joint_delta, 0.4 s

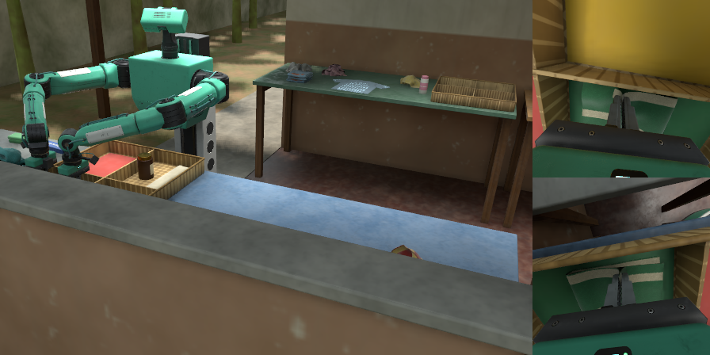R joints 91 26 -104 75 93 -77 -44, 698 -150 40, 0 -1 -100, -100 -5 0, 4. L joints 90 9 -105 66 97 -76 -31, 689 6 38, 0 0 -100, 100 4 0, 4. Torso joints 555. Base. Camera 1942 1386 903, -82 -39 -41, -44 90 2

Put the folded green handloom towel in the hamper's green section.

R503515487538497512523501 L497512497539490507528500 B500500500
